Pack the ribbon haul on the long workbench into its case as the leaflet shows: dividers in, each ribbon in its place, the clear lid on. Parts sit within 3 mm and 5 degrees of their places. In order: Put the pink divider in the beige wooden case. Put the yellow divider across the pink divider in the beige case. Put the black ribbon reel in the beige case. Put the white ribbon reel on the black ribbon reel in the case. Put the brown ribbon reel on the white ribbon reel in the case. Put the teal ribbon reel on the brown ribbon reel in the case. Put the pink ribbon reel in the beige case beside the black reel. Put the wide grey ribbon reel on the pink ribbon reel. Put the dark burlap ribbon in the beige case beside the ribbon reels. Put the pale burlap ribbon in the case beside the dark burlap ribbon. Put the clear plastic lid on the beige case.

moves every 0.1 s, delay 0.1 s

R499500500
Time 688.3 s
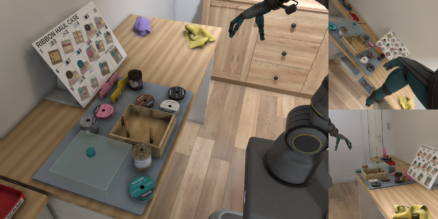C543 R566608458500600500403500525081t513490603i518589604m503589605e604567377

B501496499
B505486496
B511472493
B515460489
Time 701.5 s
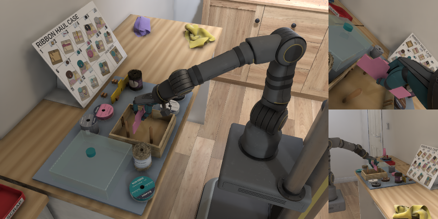C543 R479664419485599501409486538000t513533604i520543605m506544605e585600426

hold
R500500500
hold
Ri495484492m498487493
R500501501499500500500
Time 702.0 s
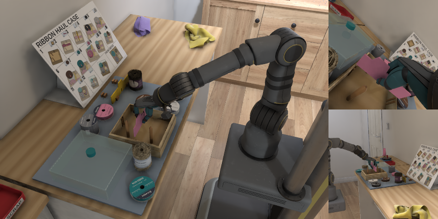C543 R479666418486599501409487538000t513533604i520543605m506544605e584600426

R500503501498501500500
R500504501
R499505501498502501500
R499506501
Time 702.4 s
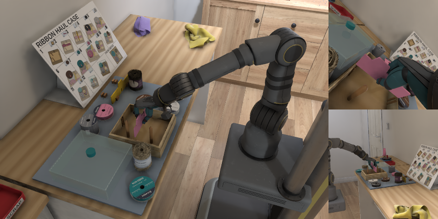C543 R479667418486599499409487539000t513533604i520543605m507544605e584600426

R500506501
R500507501
R500506502
R500504503
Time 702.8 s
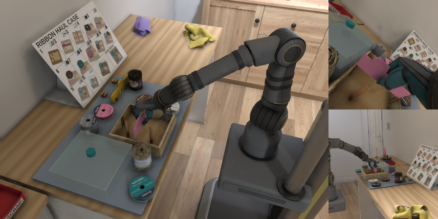C543 R479669418485599499409487540000t513533604i520543605m507544605e584600425

R501502503
R501502503501500499500
R500503501503500499500
R499503501
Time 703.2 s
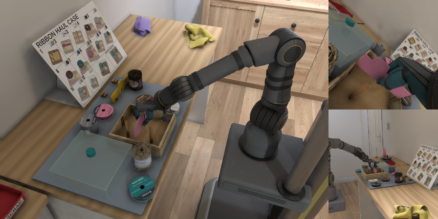C543 R479670419485599499409487540000t513533604i520543605m507544605e584600425

R498502500503500499500
R500501500
R501501500
R501502500
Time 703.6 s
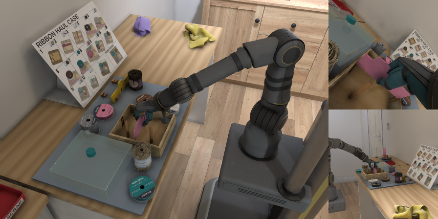C543 R479671419486599502409486540000t513533604i520543605m507544605e583600424

R499503500
R499504500
R499505500
R500506500
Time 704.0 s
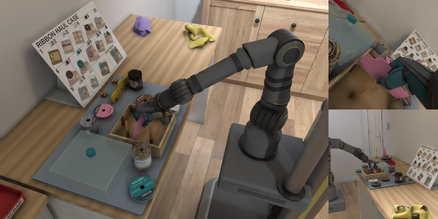C543 R479671419486599502409486540000t513533604i520543605m507544605e583600424

R500507500t505526487m497486492
R500507500
R500509500
R499500501500500500500
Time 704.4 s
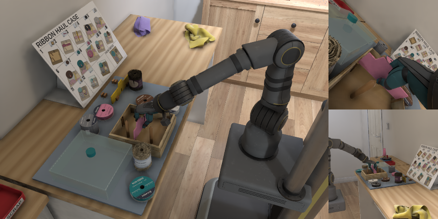C543 R479672419486599502409486540000t512533604i520543605m505545605e582600423

R500499501m500487493
hold
hold
hold
hold
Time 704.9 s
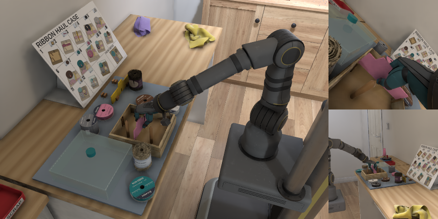C543 R479672419486599502409486540000t512533604i520543605m503545605e582600423

R500494501501500499500
R500488501
R500483501
R500482500
R500487500
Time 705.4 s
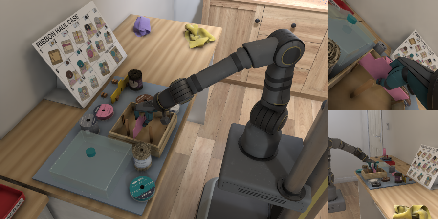C543 R479671419486599503409487540000t512533604i520543605m503544605e583600424

R500491500
hold
hold
R500498501
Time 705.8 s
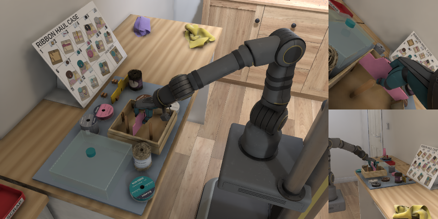C543 R479667419486599503409487540000t512533604i520543605m503544605e584600425

hold
hold
R500500499504500500500
R499501496508501499500
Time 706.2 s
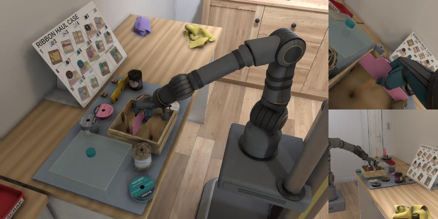C543 R479667419486599503409486540000t512533604i520543605m503544605e584600425

R499503496508501499500
R499505497
R500506500t504526487i495483491m501488493
R501506501
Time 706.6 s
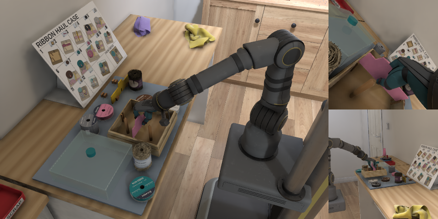C543 R479668418487599510409484539000t512533604i520543605m503544605e582600423

R501503502
R501501503
R500501502502500500500
R500501502503500499500
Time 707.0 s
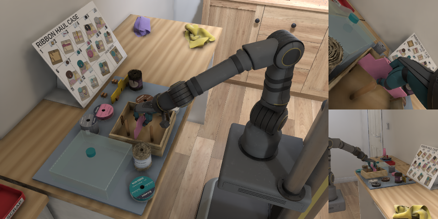C543 R479669418487599510409484539000t512533604i520542605m506544606e582600422

R499502500504500499500
R499501500503500499500
R500501500
R501501500
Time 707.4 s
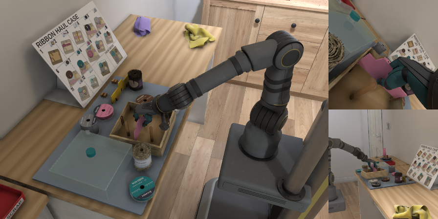C543 R479670418488598514409484539000t512533604i520542605m506544606e581600421

hold
R500501501
R499502500i495484492m498487492
R499504500
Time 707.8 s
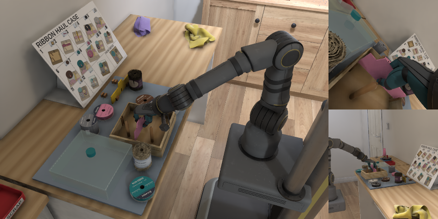C543 R479671418489598514409484539000t512533604i520542605m506544606e581600421

R500505500
R500506500
R500506500
R500507500
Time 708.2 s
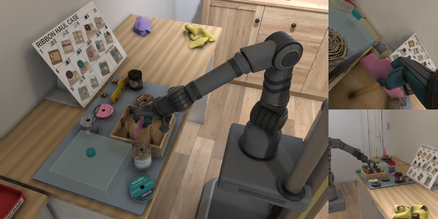C543 R479672418488598514409484539000t512533604i520542605m507544605e580600421

R500509501t505526487m497486491
R500499501
R500498501
Rm500487492
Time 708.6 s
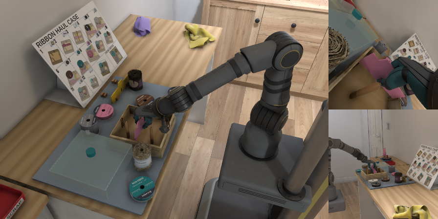C543 R479672418488598514409484539000t512533604i520542605m504544605e580600420

hold
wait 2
Rt505520491i496487494m502491495
Rt504516494i497489495m502493496
R500499501498500500500t504513495i497491496m501494497
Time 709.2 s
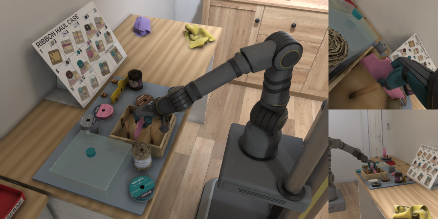C543 R479672418489598514409484539000t512533604i521542605m504544605e580600421

R500499501495500501500t502511496i496492497
R500500501492500502500t502510497i497493497
R501500502491500503500t502509497m499495497
R501500502490500503500t502508497i497494497
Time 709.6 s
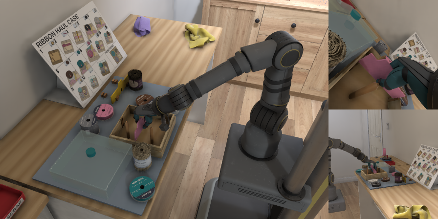C543 R479672418488599510409485539000t513532604i521542606m506545605e581600421

R501500502490500503500t503508498m499496498
R501499502490500503500t503507498
R501500502490500503500m500496498
R501500502492500502500i499494498
